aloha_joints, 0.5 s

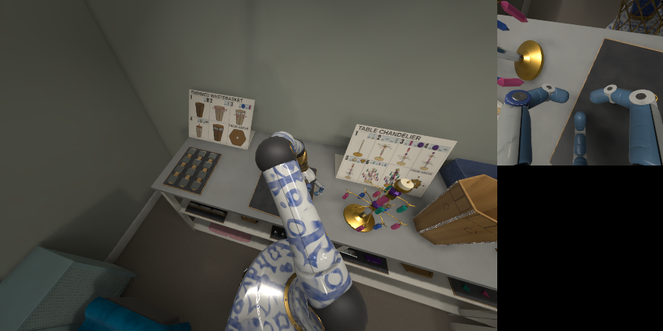R joints -48 58 -42 96 10 61 -73, 466 30 898, -25 -51 -82, 10 83 -55, 35, tips 0 -27 132, 21 12 132, -21 12 132. Torso joints 589. Base. Head 20 52. Camera 11 177 1607, 58 21 -79, 34 -94 0
[-0.836, 1.006, -0.734, 1.672, 0.178, 1.057, -1.271, 0.24, 0.000, -0.027, 0.132, 0.021, 0.012, 0.132, -0.021, 0.012, 0.132, 0.589, 0.000, 0.000, 0.000, 0.348, 0.908]

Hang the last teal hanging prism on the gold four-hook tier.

[-0.836, 0.771, -0.707, 2.004, 0.600, 0.711, -0.974, 0.24, 0.000, -0.026, 0.132, 0.021, 0.012, 0.133, -0.022, 0.012, 0.133, 0.589, 0.000, 0.000, 0.000, 0.347, 0.908]
